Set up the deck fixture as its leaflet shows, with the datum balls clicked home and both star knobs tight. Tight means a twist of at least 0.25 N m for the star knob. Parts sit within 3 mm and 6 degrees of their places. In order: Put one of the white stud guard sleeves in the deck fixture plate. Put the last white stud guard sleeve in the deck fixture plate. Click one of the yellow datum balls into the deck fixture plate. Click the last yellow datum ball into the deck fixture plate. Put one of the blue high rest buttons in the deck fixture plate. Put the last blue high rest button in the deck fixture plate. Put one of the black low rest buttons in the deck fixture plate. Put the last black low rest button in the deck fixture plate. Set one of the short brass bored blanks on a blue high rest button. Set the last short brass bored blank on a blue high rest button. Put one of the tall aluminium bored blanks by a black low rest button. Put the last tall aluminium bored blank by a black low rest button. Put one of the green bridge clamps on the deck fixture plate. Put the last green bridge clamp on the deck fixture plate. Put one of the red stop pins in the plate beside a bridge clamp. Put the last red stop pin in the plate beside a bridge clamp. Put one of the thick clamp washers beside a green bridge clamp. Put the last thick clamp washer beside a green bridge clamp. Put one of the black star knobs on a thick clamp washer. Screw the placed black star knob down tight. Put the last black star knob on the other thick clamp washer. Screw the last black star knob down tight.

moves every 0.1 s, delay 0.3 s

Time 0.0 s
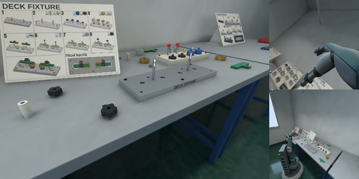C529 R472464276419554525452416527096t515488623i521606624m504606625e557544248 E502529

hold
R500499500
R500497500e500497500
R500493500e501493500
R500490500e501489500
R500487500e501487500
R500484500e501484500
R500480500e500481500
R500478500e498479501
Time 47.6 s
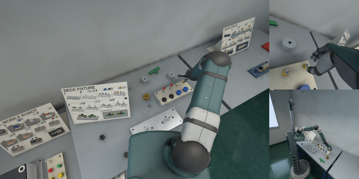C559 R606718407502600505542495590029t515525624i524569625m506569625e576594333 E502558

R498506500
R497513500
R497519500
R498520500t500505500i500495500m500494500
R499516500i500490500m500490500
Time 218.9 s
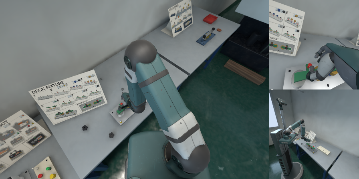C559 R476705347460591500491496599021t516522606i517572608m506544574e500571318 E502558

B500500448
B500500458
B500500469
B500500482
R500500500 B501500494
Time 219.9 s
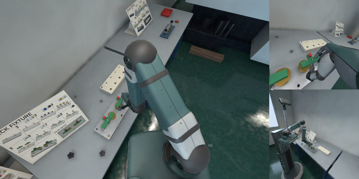C558 R475704347459591500491496599021t516522606i517572608m506544574e502571320 E502558

B555500500
B561500500
B566500500
B568500500
B567500500
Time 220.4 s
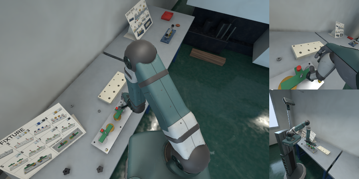C559 R475704347459591500491496599021t516522606i517572608m506544574e502571317 E502558

B565500500
B562500500
B556500500
B549500500
B540500500
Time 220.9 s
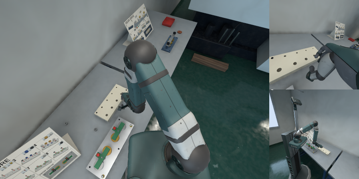C559 R475705347459591500491496599021t516522606i517572608m506544574e502571316 E502558

B530500500
B519500500
B509500500
hold
hold
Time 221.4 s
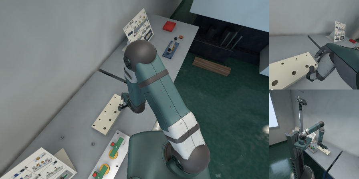C559 R475705346459591500491496599021t516522606i517572608m506544574e502571318 E502558

hold
hold
R490503496500497500500
R479505490500494500500
R469507485500492500500
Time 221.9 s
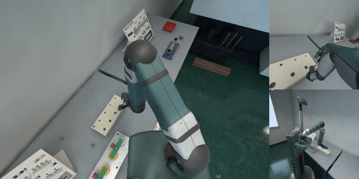C559 R475705347459591500491496599021t516522606i517572608m506544574e502571319 E502558

R463509482500490500500
R460510481500489500500
R459510480500489500500
R459510480500490500500
R459510480500490501500
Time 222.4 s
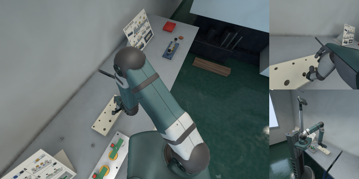C559 R461708340460592494477496597021t516522606i517572608m506544574e494574316 E502558

R459510480500491501500
R459510480500491500500
R459509480500491500500
R459509480500491500500
R460510480500492500500
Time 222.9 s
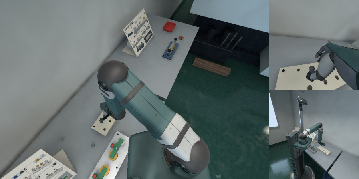C559 R439714330461591487460496591021t516522606i517572608m506544574e482580308 E502558

R459510480500492501500
R460510480500493501500
R460509481500493500500
R460509481500493500500
R460510480500493500500
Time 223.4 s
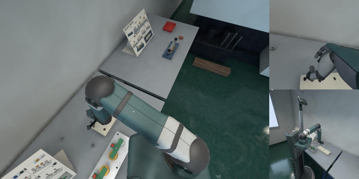C559 R417719320464591481446496584021t516522606i517572608m506544574e472587299 E502558

R460510480500494501500
R460509481500494501500
R460509481500494500500
R460509481500494500500
R460510480500495501500
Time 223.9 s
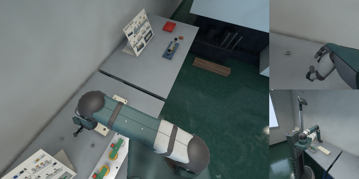C559 R396725310467591476435496576021t516522606i517572608m506544574e465596291 E502558

R462510481500495501500
R469507485500496500500
R477505489500497500500
R488502495
R496501498
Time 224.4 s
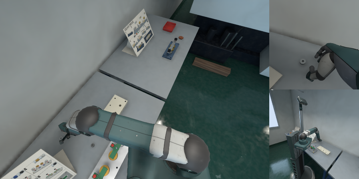C559 R374730300470591473428496569021t516522606i517572608m506544575e460610283 E502558

R500499500500500501500
R501500500
R500500500
hold
hold
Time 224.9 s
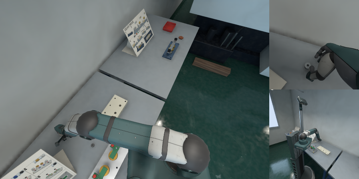C559 R370731298470591473427496568021t516522606i517572608m506544574e459615281 E502558

hold
R500498499504495499500
R499496499509490497500
R497495498515484496500
R497496497518479495500
R497497496520477494500
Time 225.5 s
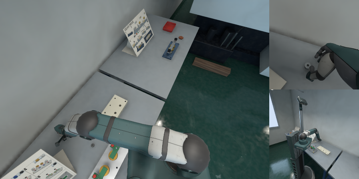C559 R369731298471592474425495566021t516522606i517572608m506544574e459615281 E502558

R497497496521476494500
R497498496521476494500
R498500495520476494500
R498501495520477495500
R498501496519478495500
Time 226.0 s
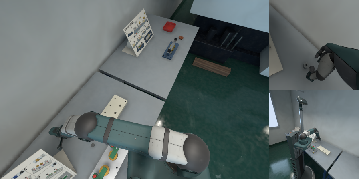C559 R368729297486599499406487530021t516522606i517572608m506544574e458613279 E502558

R499502497515482496500
R499502498511487498500
R499502499506493499500
hold
hold
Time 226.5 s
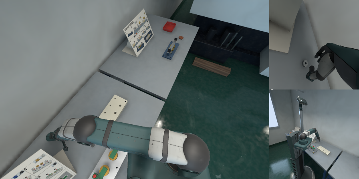C559 R367730296490595529401494486021t516522606i517572608m506544574e458614277 E502558

hold
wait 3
R501506499
R502513499
R502518499
R501518499t501505500i501495500
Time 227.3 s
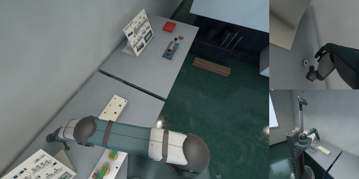C559 R367730296489594533402496480021t516522606i517572608m506544574e458615276 E502558

R501516499
R500511500i501495500
R500505500i500495500
Ri500495500
Rt500501500i500495500
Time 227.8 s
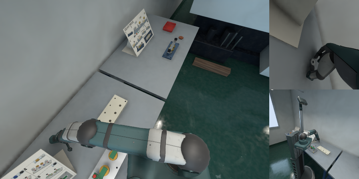C559 R368739296490594533402496480017t517525606i517569608m506544574e458623276 E502558

Rt501503500i501495500
R501503500t501504501i500498501
Rt501501500i500499500m500500499
Rt501503499i501497498m500500497
Rt501504498i501495497
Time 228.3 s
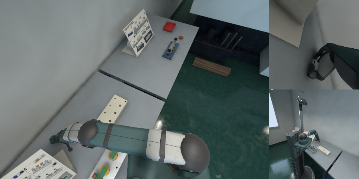C559 R367740296489594533402496480011t517527606i518563607m506544574e458624276 E502558

Ri501495498m500500497
R501499500t501504499i500494499m500500497
R500495500m500500497
R500492500m500500497
R501490501t500501498i500497498m500500497
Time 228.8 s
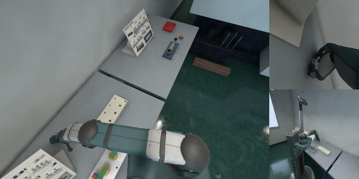C559 R367740296489594533402496480009t517529606i518563607m506544571e458624276 E502558

R506488503500501500500i501497499m500500497
R514486506t500501499
R526483512500503500500
R537481517500504500500
R544482520500505500500m500500501
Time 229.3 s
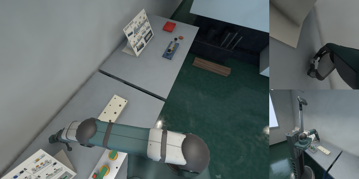C559 R369736296490594533402496480009t517529606i518563608m506544567e458619276 E502558

R547483521500506499500t500502498i500496498m500501500
R548485522500506499500t500503498m500501499
R548486523500507499500i500495498m500501498
R548487523500507499500t500504498i501495498m500500498
R548487523500507499500i501494497m500500498
